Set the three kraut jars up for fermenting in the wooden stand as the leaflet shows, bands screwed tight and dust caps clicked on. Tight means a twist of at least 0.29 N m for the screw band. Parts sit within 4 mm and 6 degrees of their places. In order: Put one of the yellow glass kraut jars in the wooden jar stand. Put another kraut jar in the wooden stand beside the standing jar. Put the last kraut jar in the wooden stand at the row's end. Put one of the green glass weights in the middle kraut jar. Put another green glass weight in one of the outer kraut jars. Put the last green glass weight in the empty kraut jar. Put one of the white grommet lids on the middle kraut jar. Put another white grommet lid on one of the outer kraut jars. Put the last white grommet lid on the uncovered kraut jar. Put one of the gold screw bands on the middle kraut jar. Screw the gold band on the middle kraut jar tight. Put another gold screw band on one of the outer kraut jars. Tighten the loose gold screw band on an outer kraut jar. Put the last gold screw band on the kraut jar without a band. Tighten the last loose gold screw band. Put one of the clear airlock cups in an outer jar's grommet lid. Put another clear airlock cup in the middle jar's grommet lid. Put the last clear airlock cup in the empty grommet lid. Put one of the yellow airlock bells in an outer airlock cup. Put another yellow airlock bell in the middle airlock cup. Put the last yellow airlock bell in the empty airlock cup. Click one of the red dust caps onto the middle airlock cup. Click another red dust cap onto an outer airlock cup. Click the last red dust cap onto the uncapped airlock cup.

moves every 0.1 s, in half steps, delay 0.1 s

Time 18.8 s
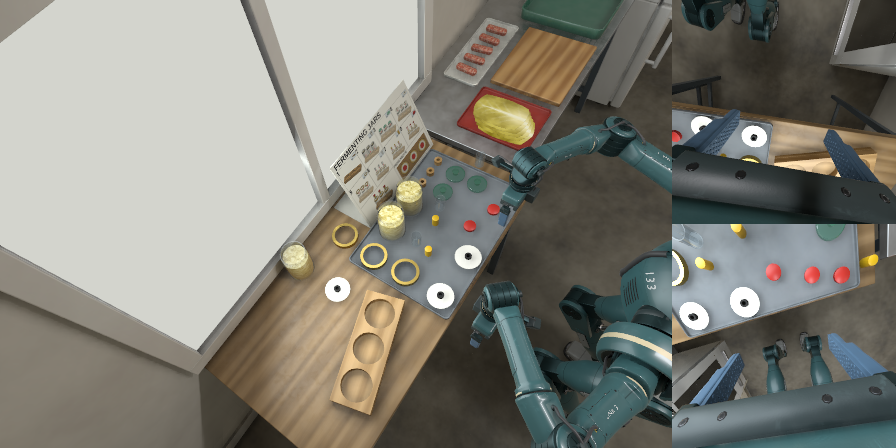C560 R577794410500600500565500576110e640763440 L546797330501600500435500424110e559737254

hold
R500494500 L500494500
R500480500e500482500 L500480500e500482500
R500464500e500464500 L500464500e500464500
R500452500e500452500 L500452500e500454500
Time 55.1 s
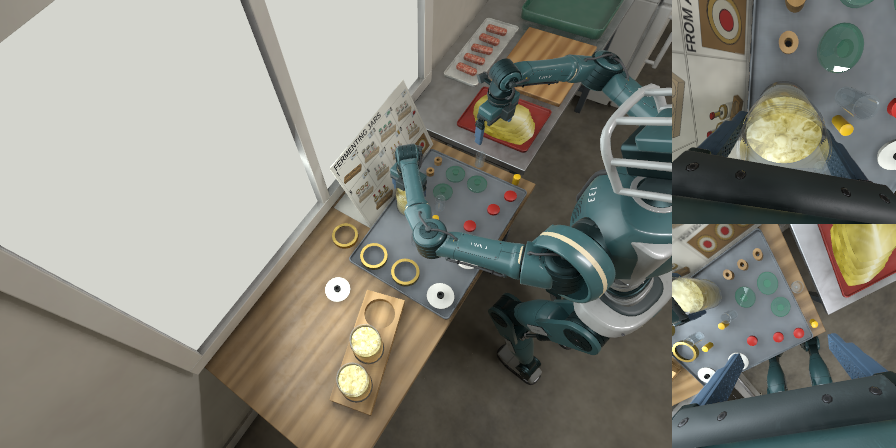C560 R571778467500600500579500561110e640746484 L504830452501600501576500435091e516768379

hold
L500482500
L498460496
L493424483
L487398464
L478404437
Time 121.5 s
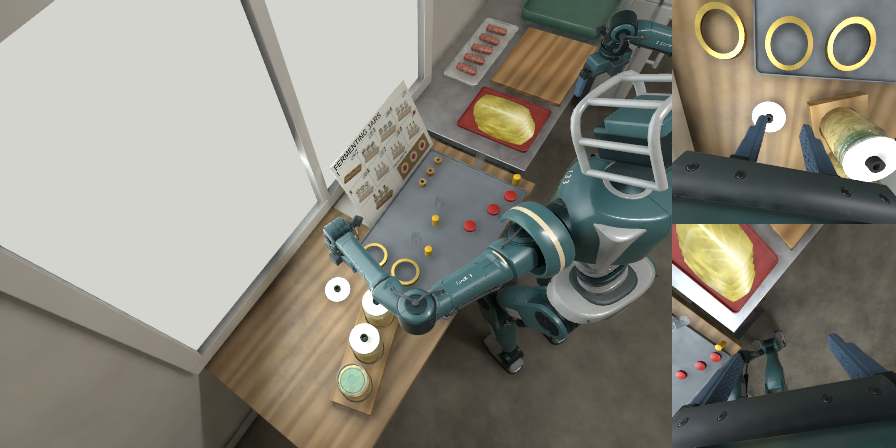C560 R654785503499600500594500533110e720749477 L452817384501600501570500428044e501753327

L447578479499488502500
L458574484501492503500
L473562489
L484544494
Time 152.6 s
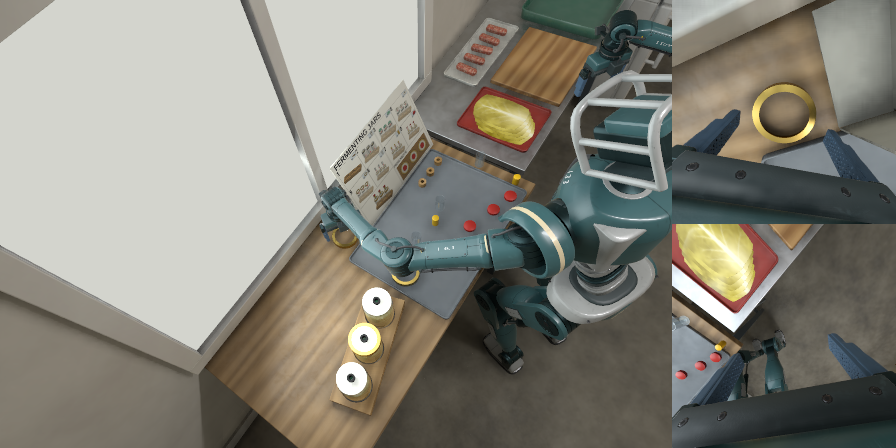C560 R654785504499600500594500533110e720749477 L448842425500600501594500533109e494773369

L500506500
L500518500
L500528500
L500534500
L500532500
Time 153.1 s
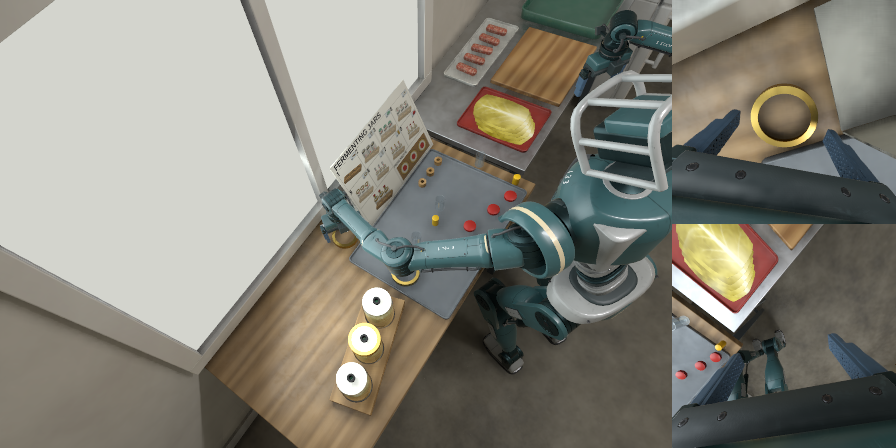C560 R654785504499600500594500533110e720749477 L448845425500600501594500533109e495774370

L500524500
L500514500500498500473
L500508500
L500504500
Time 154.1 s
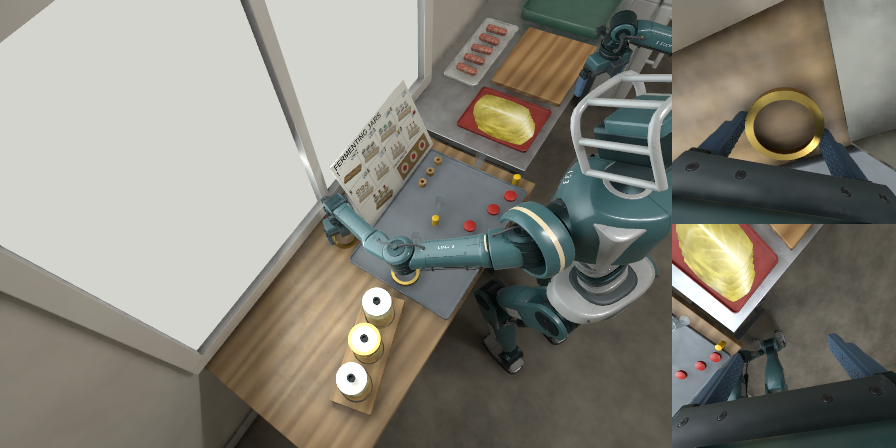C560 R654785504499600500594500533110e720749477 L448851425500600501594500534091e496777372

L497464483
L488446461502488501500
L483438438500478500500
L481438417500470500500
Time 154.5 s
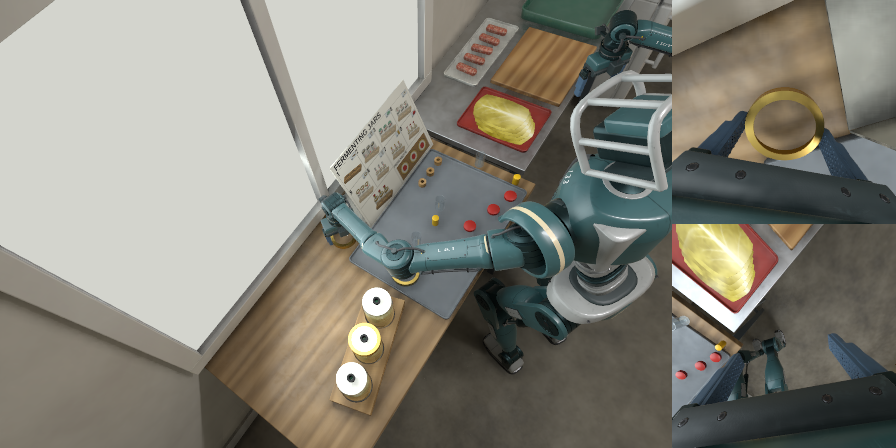C560 R654785504499600500594500533110e720749477 L447844422499600501593501536091e494774367

L482442408500466500500
L483448402501462498500
L486452402499462497500
L488458403498462499500
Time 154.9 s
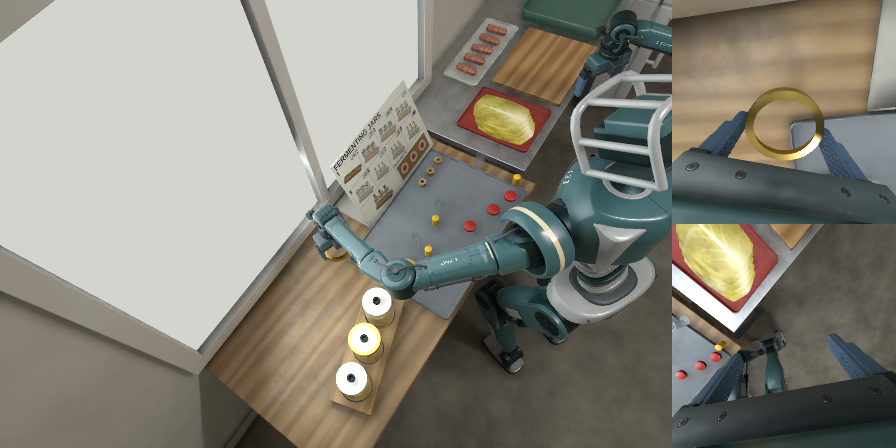C560 R654785504499600500594500533110e720749477 L444832403499600501581500558091e494766350

L491460402500462500500
L492462401500462500500
L496464401500462500500
L499468403500462500500
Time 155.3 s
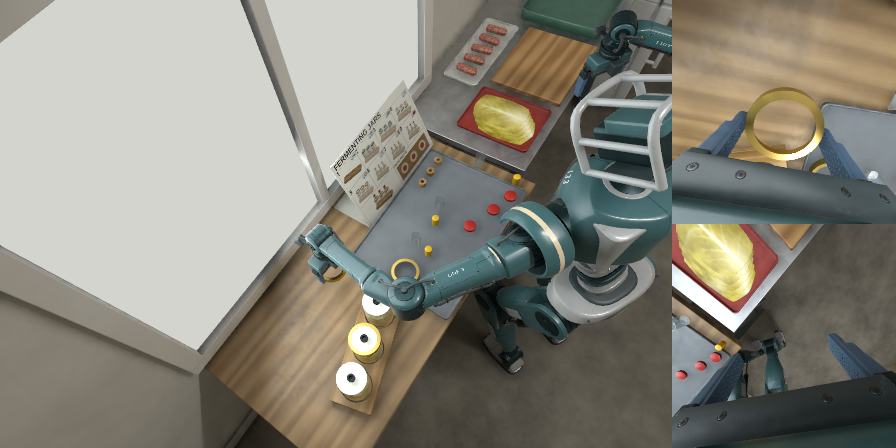C560 R654785504499600500594500533110e720749477 L442823382499600501562500578091e497758335

L500468402500462500500
L503468401499462497500
L507466403498462499500
L509468403500462500500e539472449
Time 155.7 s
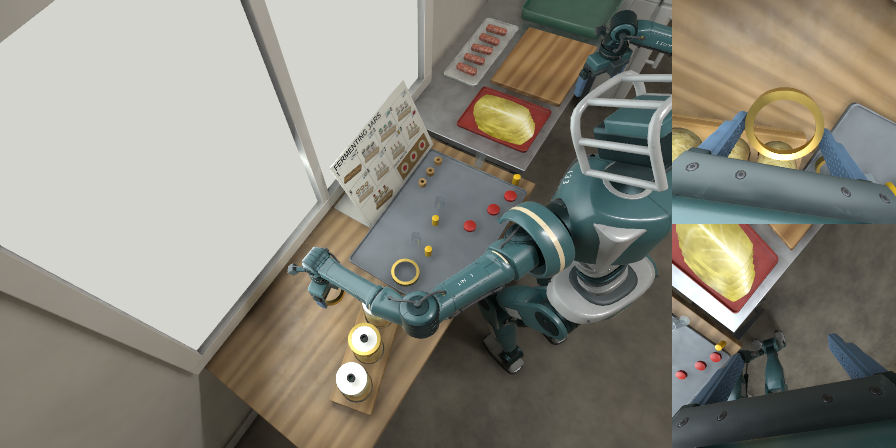C560 R654785503499600500594500533110e720749477 L442816362499600500538500592091e504750323

L512470402500462500500
L515474405500462500500
L518474404498462499500
L521474403498464499500
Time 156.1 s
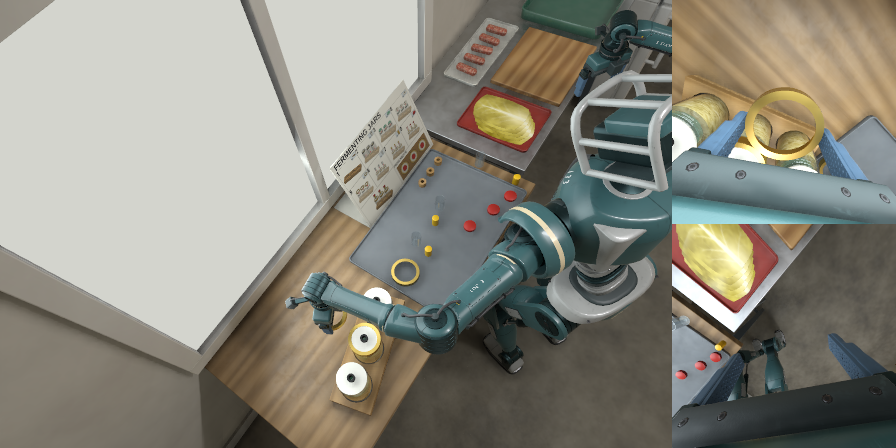C560 R654785503499600500594500533110e720749477 L445810342499600500511500599091e512744312

L524476403500462500500
L528480403500462500500
L532484406500462500500e545484468
L532492408500464500500e542492470
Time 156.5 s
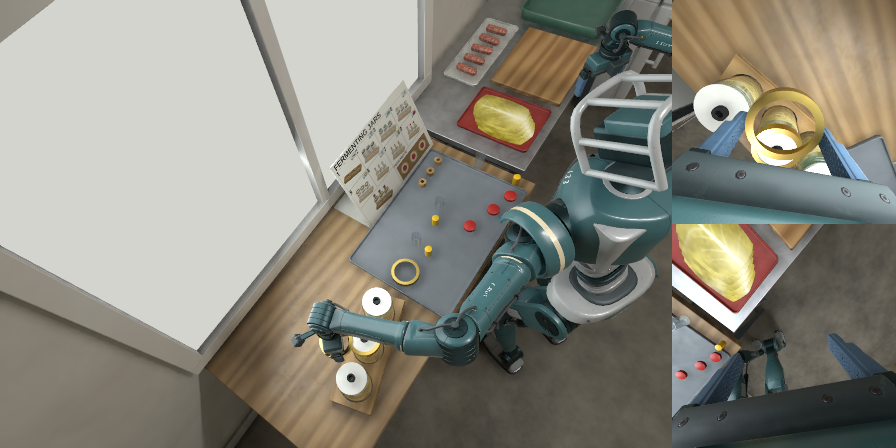C560 R654785504499600500594500533110e720749477 L451805322499600500483500599091e521738305

L533504414500468500500
L524514435498476499500
L516522458498486499500
L509522479
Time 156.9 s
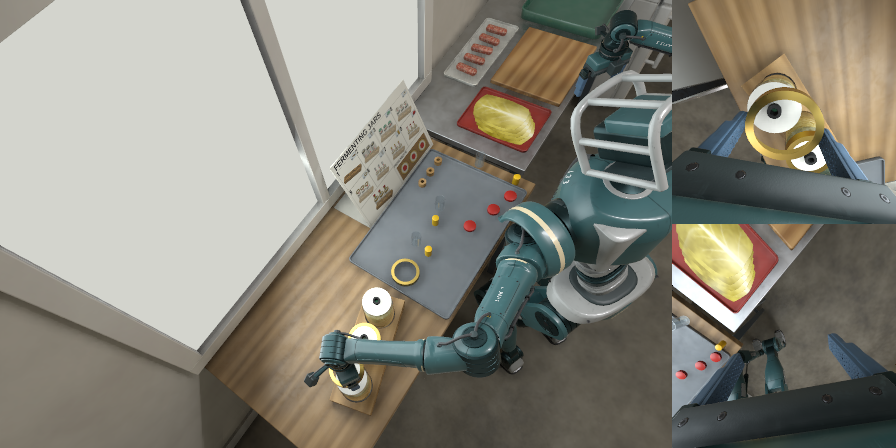C560 R654785503499600500594500533110e720749477 L457805305499600499461500592091e529736300

L504518491
L501510498
hold
hold
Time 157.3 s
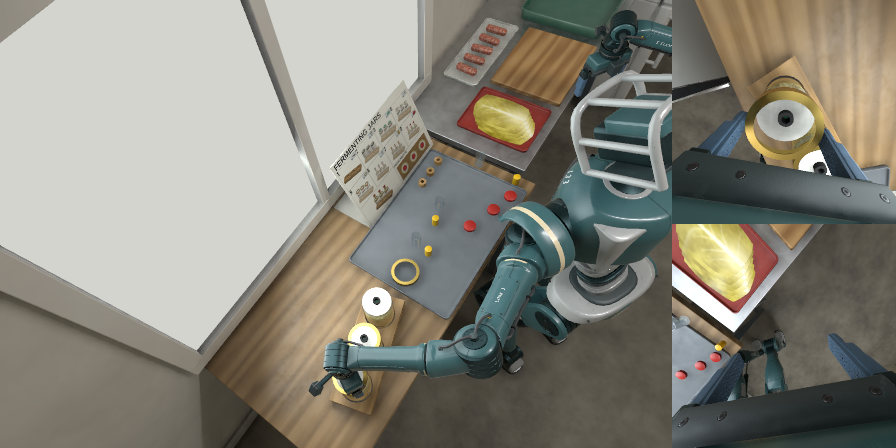C560 R654785503499600500594500533110e721749477 L458809302499600499459501591091e529737299

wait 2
L500510500
L500522500
L499524502
L500520500
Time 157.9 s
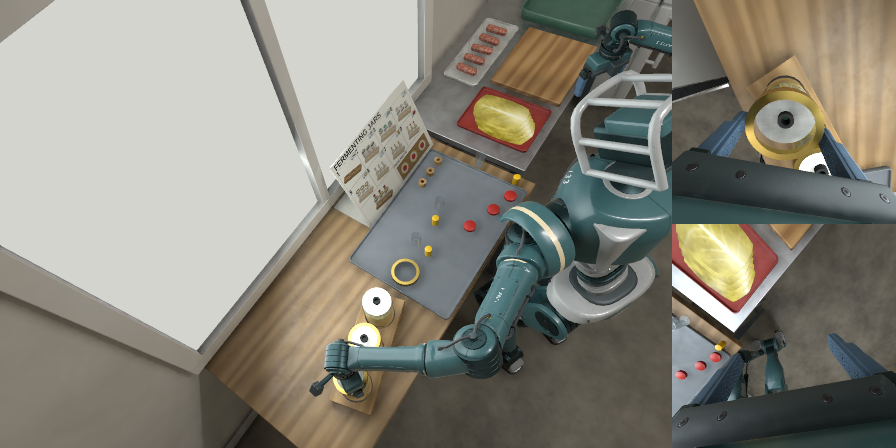C560 R654785504499600500594500533110e721749477 L458811302499600499459501591091e529738299

L500514500
L500512500
L500508500
L500508500
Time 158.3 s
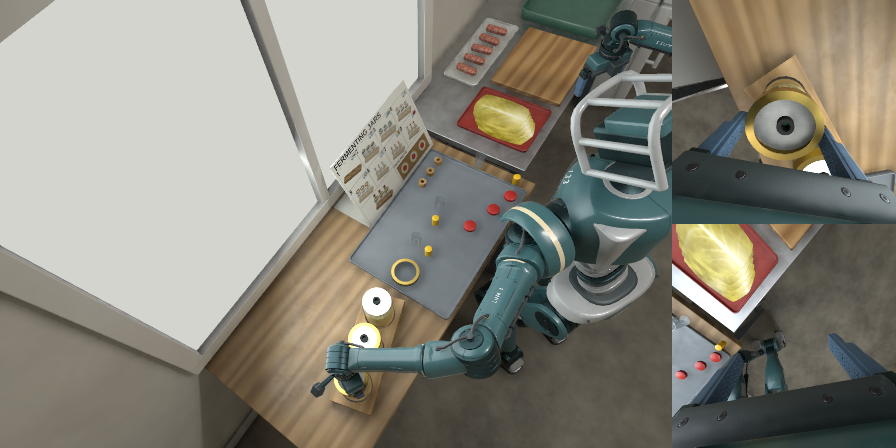C560 R654785504499600500594500533110e721749477 L458815302499600499459501591091e528739299

L500506500
L500506500
L500506500
L502506501
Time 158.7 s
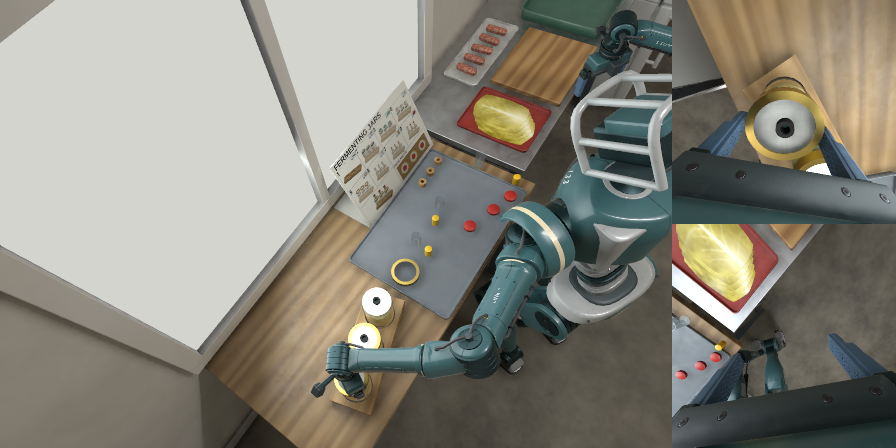C560 R654785504499600500594500533110e720749477 L458816302499600499459501591091e528739300

hold
hold
L500504500500522500500
L501504498500548500500e503512495
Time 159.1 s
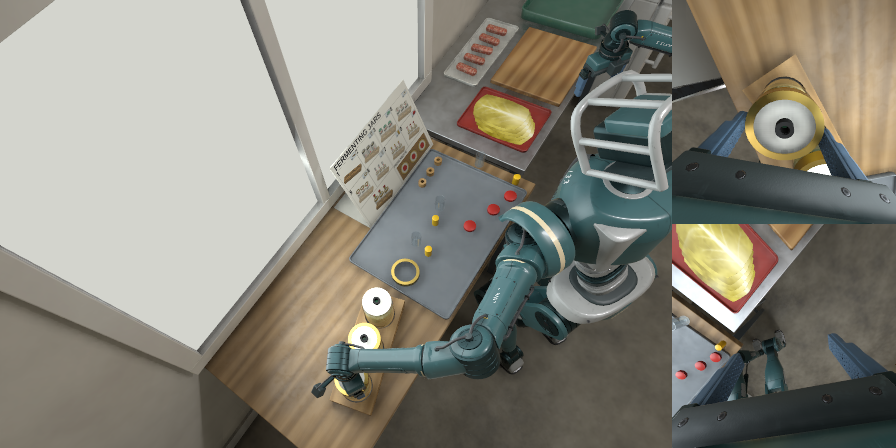C560 R654785504499600500594500533110e720749477 L458816302499600499459500591091e528739300

L501504498500576500500
L501504498500594500500
L500504500500602500500e503514495
L498504499500602500500
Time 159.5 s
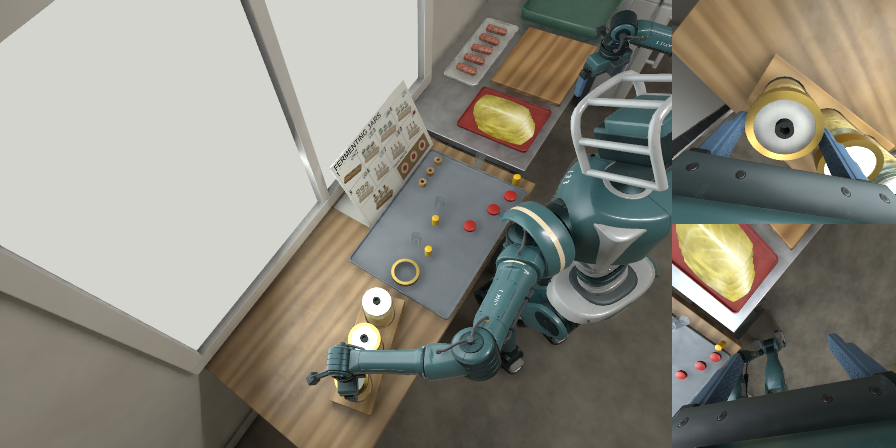C560 R654785504499600500594500533110e720749477 L458816301499600500506500600091e529741299

L498504499500602500500
L500504500500604500500e503516495
L499504502500604500500
L497504501500604500500
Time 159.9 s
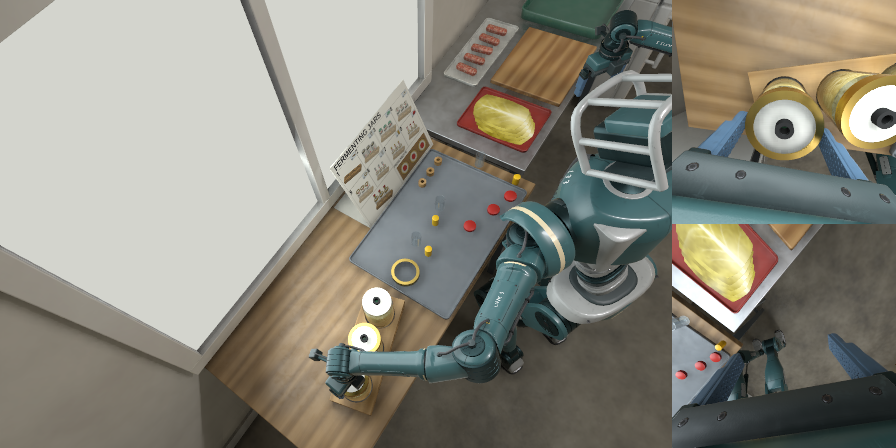C560 R654785504499600500594500533110e720749477 L456817299499600500572500570091e529744298

L499504502500604500500
L499504502500602500500e501510498
L499504502500604500500
L499504502500604500500
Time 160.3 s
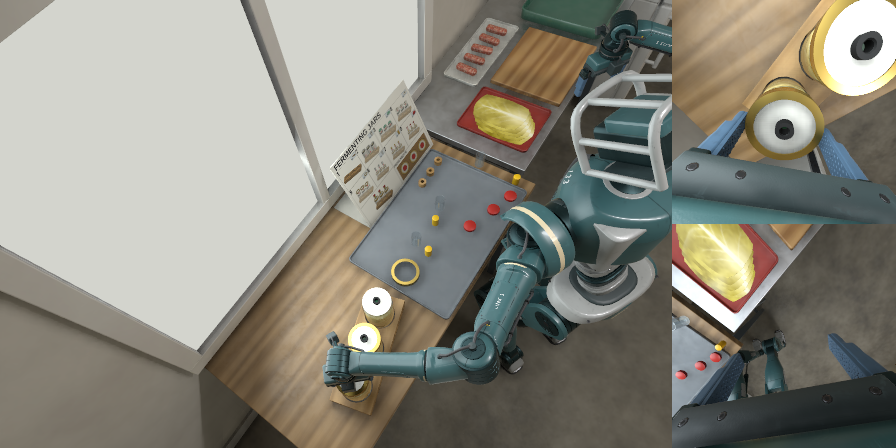C560 R654785504499600500594500533110e720749477 L454817300499600501600501503091e529746298

L499504502500604500500e498512499
L499504502500602500500
L499504502500602500500
L501504503500600500500e501508498
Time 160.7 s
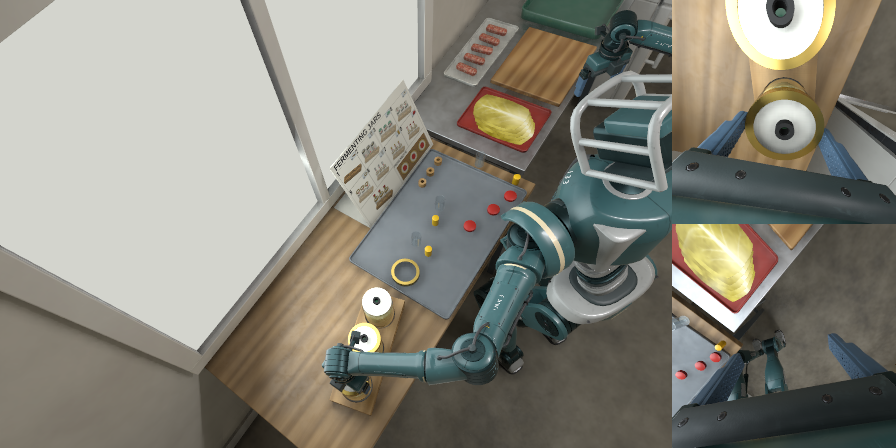C560 R654785504499600500594500533110e720750477 L453817302500600501576501435091e529748298

L502504501500586500500
L502504501500566500514
L503504499500538500510
hold
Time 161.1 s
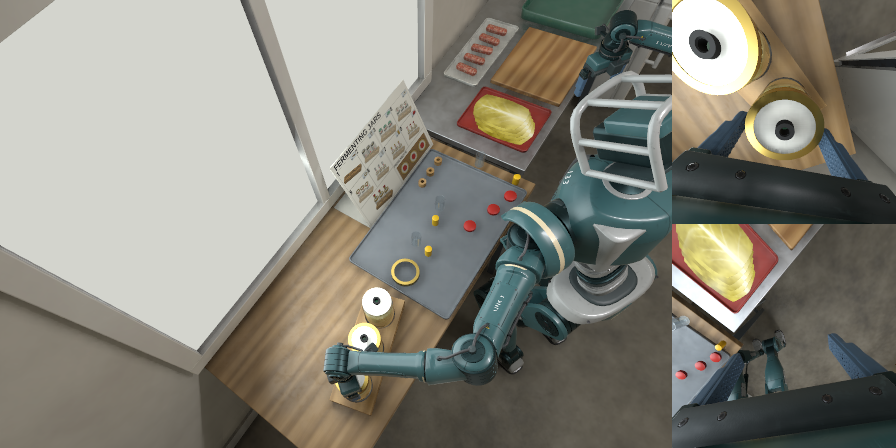C560 R654785504499600500594500533110e720750477 L453817303500600501525501403091e529749298

hold
L500500500500496500500
L500500500500476500500
L500500500500452500500e501504498
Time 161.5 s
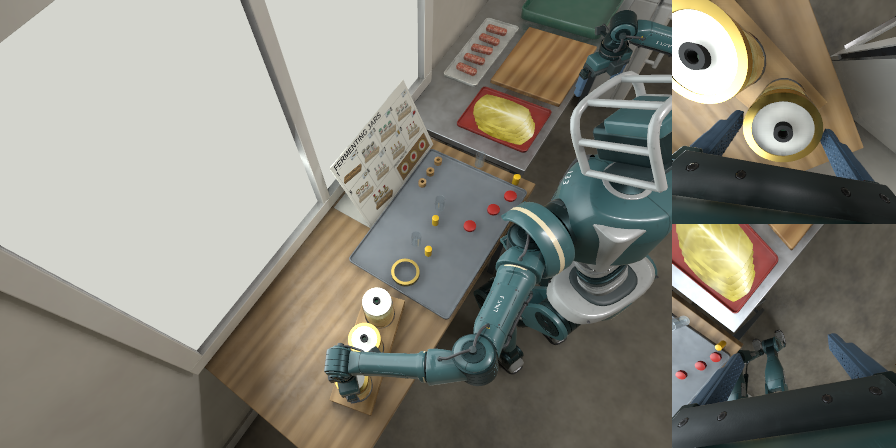C560 R654785504499600500594500533110e720750477 L453818303501600501520501402101e529749297

L499500502500424500500
L500500500500402500500
L500500500500392500500
L500500500500390500500e499494502
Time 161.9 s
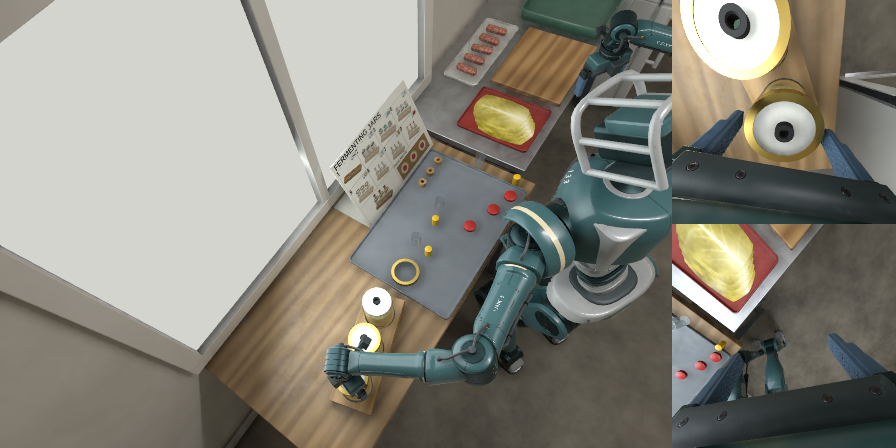C560 R654785503499600500594500533110e721749477 L453818302500600501565500424101e529748298

L502500501500390500500
L502500501500390500500
L500500500500388500500e499494502
L500500500500388500500
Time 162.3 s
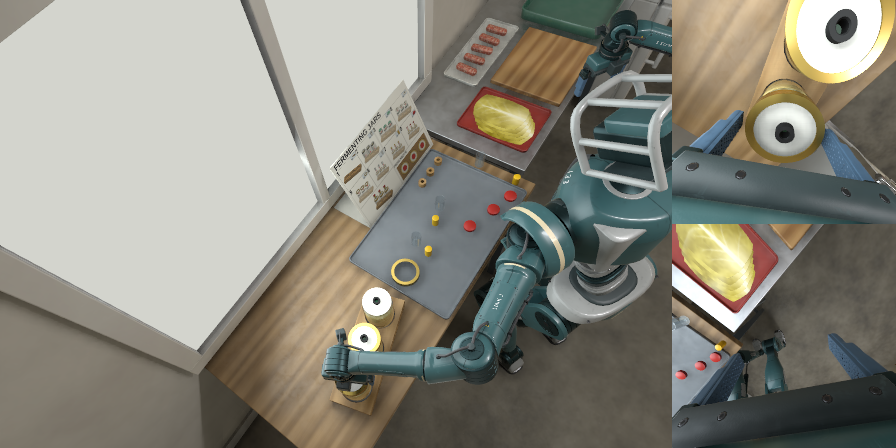C560 R654785503499600500594500533110e720749477 L454818301500600501600500494101e528746298

L500500500500390500500
L500500500500390500500e499494502
L500500500502390501500
L500500500500390500500
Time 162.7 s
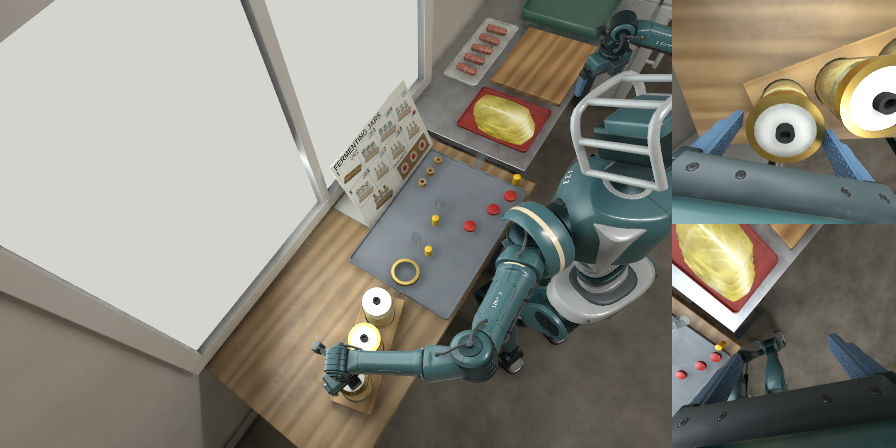C560 R654785504499600500594500533110e720749477 L455817300499600500573500568101e528745299

L501500498500390500500
L502500501500388500500e498488503
L502500501500388500500
L500500500500390500500
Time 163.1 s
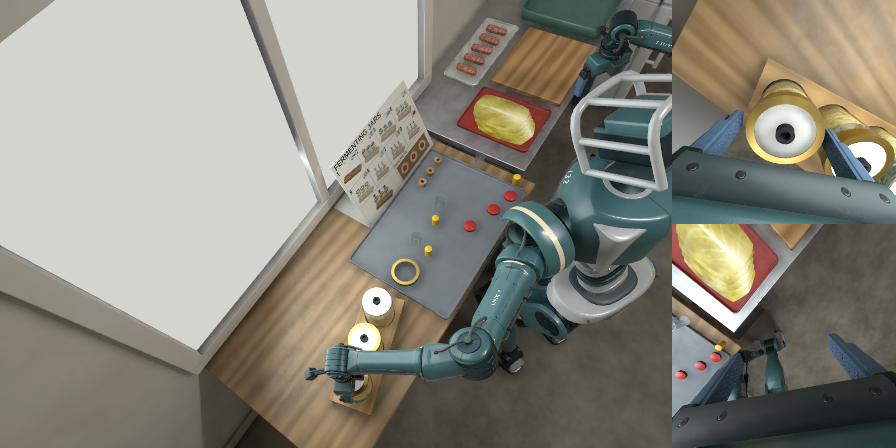C560 R654785504499600500594500533110e720749477 L457818301499600500502500600101e527742299

L500500500500390500500e495492504
L500500500500390500500
L500500500500390500500
L500500500500390500500
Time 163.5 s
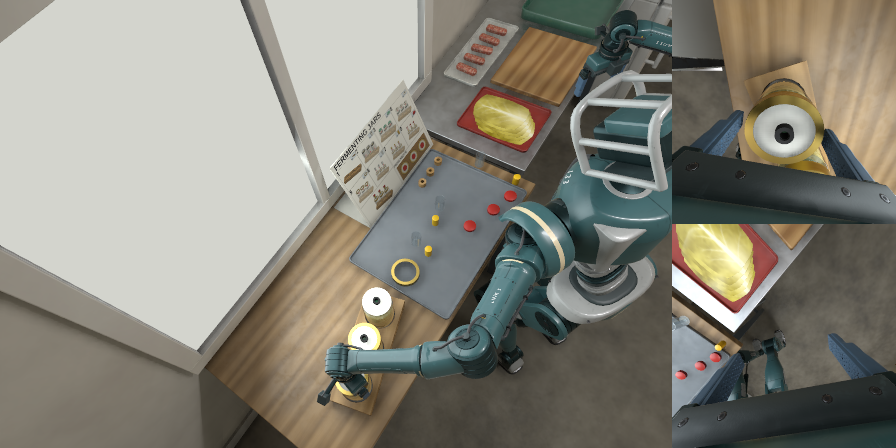C560 R654785504499600500594500533110e720749477 L458818303500600499429500570101e527740300

L500500500500390500500e496486507
L500500500500390500500
L500500500500388500500e496488507
L500500500500388500500
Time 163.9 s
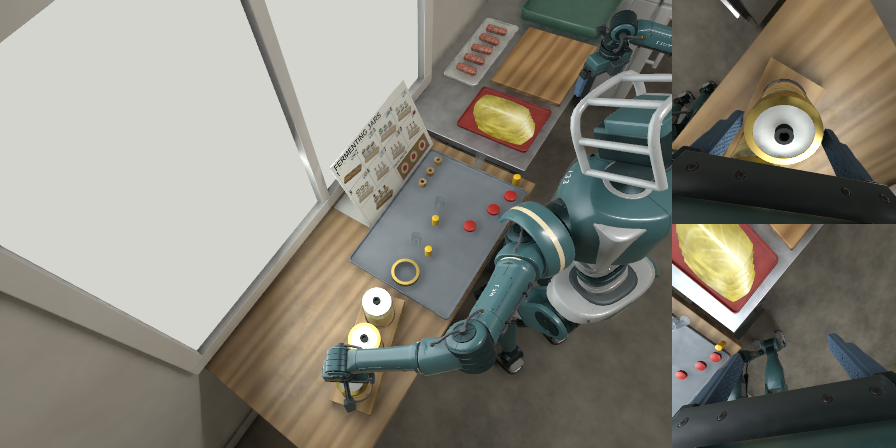C560 R654785504499600500594500533110e720749477 L457818304500600499400500498101e526736302

L502500501500390500500
L502500501500394500500e493484510
L502500501500412500500
L500500500500434500500
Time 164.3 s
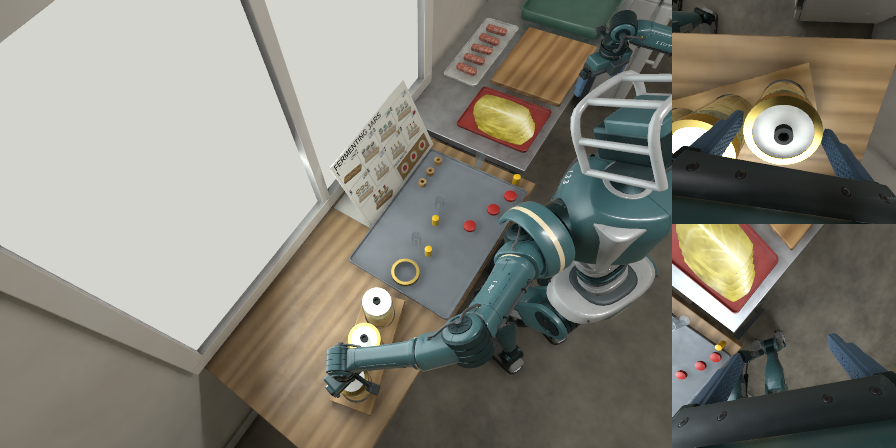C560 R654785504499600500594500533110e720749477 L455818305501600499432500427101e525733304

L500500500500464500500
L500500500500486500500
hold
L500500500500500500481
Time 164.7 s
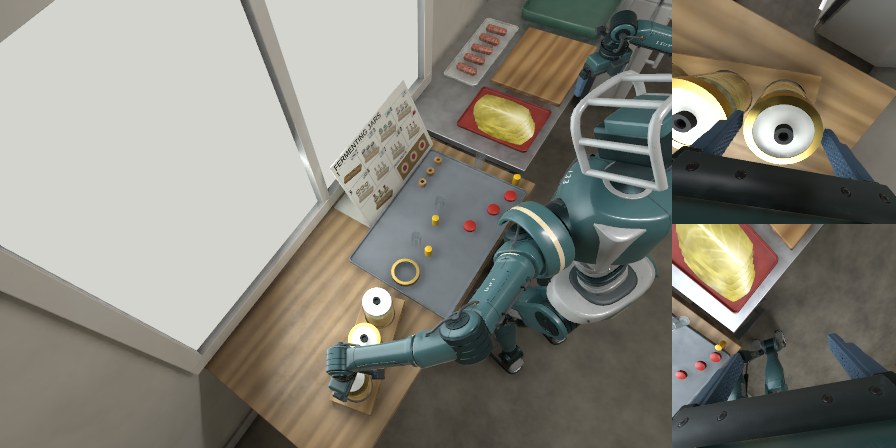C560 R654785504499600500594500533110e720749477 L455818304501600499458500409101e524731305

hold
hold
hold
hold
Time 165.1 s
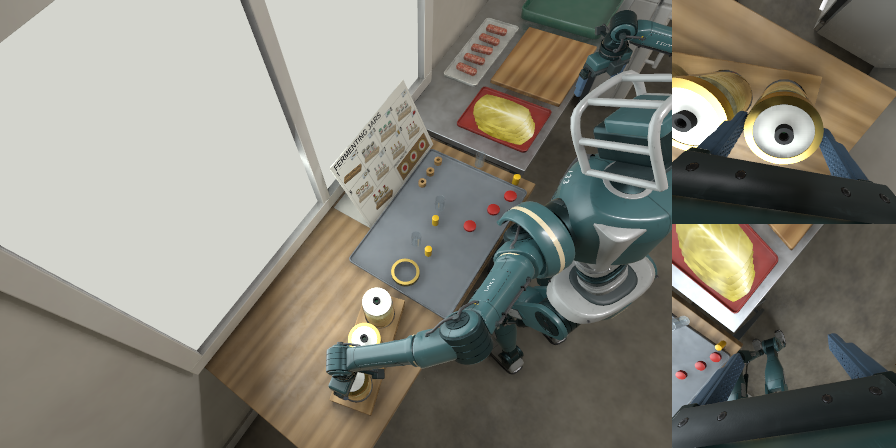C560 R654785504499600500594500533110e720749477 L455818305501600499458500409092e524731305

hold
L501500498500524500500
L501500498500550500500e507512490
L500500500500578500500
L500500500500594500500
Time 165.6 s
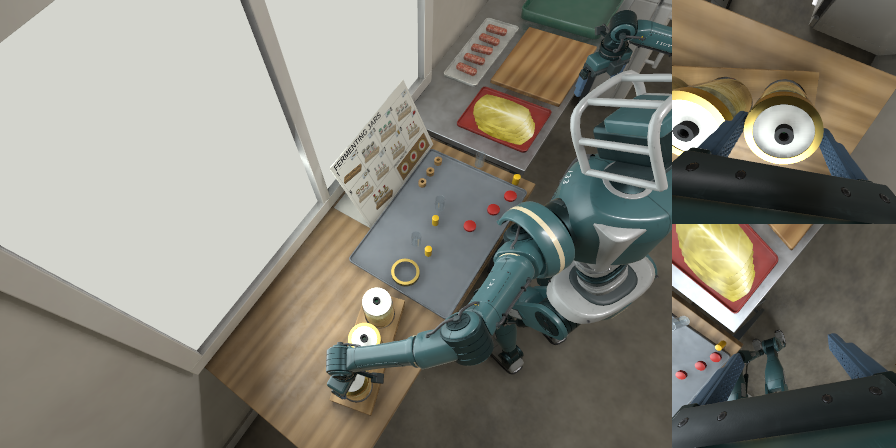C560 R654785504499600500594500533110e721749477 L455818305501600499443500418091e524732304

L500500500500602500500
L500500500500606500500e508520488
L500500500500606500500
L502500501500606500500
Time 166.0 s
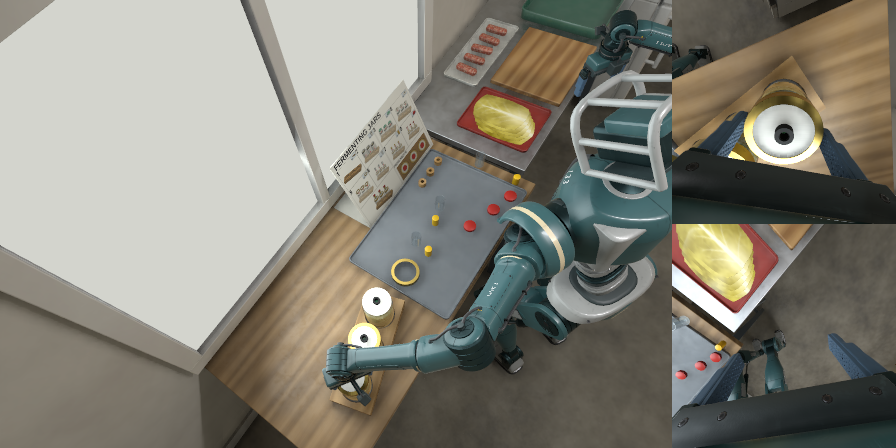C560 R654785504499600500594500533110e720749477 L456818304500600499403500476091e526735302

L502500501500606500500
L502500501500606500500e507518490
L501500498498606499500
L503500499500606500500
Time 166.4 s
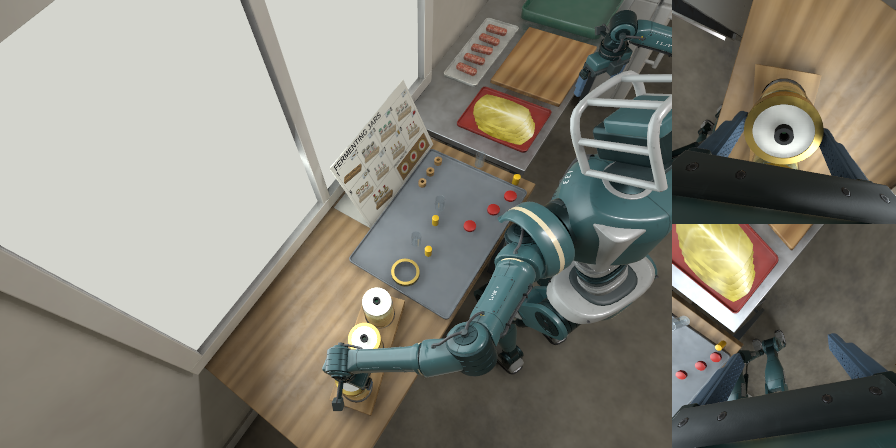C560 R654785504499600500594500533110e720749477 L457818303499600499414500551091e527739300

L503502499500606500500
L503502499498606499500e504518493
L501504498498606499500
L501506498498604499500
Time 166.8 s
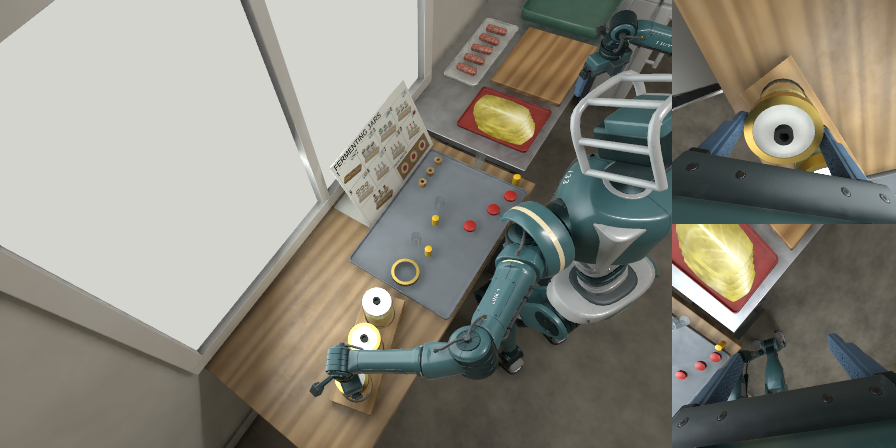C560 R654785504499600500594500533110e721749477 L457818302499600500473500596091e528742299

L501506498498604499500
L502508497500606500500
L502510497500606500500e503516495
L502510497498606499500e503520495
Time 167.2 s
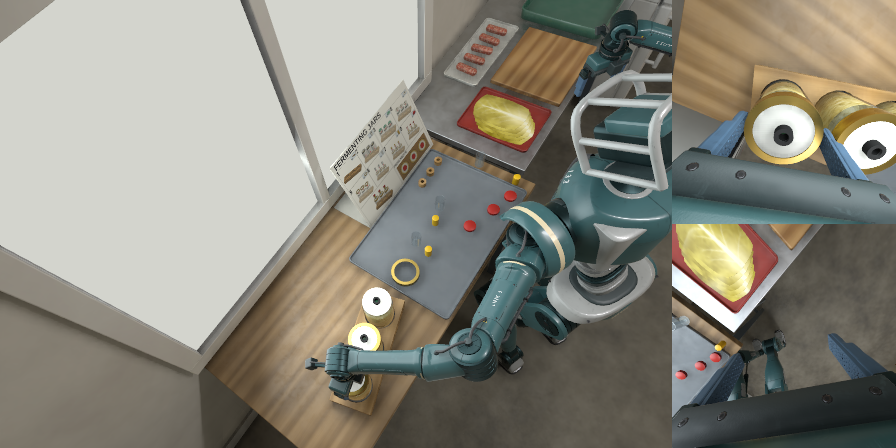C560 R654785504499600500594500533110e721749477 L456818301499600501548500588091e528744299

L502512497497606501500
L502514497499606502500
L501514496500606500500
L501516496498606499500e501514498
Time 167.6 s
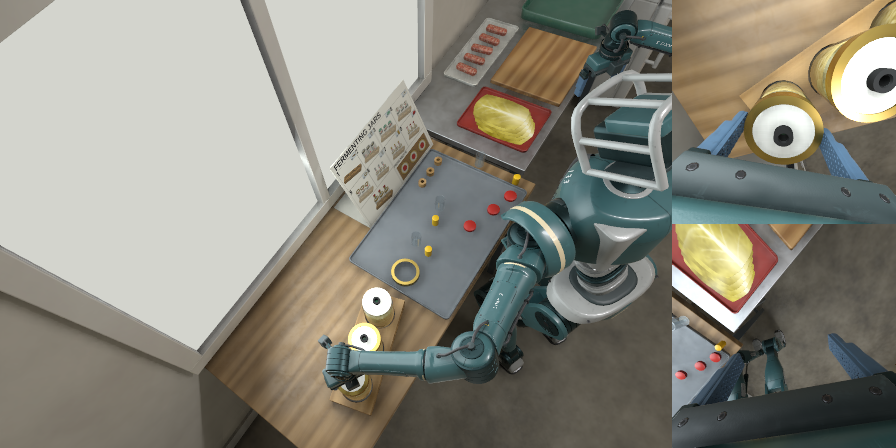C560 R654785504499600500594501533110e721749477 L455818301499600501595501530091e528746298

L501516496498606499500e501514498
L501518496498600499500e501512498
L501520496498580499500e501512498
L499520497500558500500e500506500
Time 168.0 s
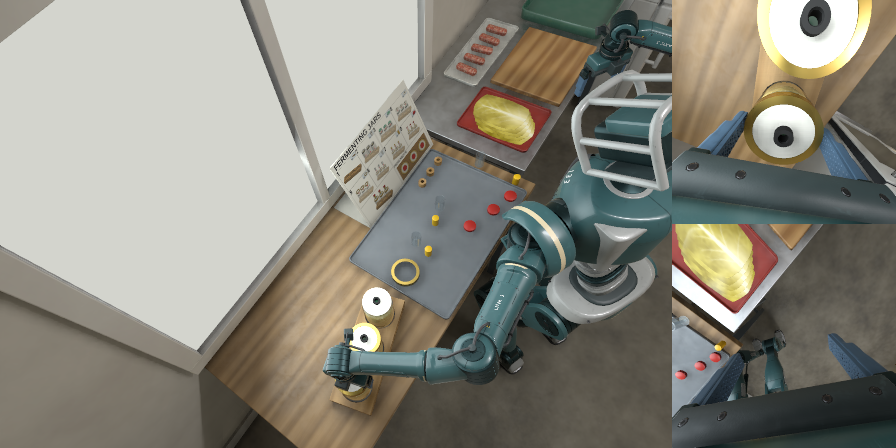C560 R654785504499600500594501533110e720749477 L454819302500600501590501457092e529748297

L498520499500540500500e497506501
L498520499498530499500
L498518499499522497500
L498516499501518498500
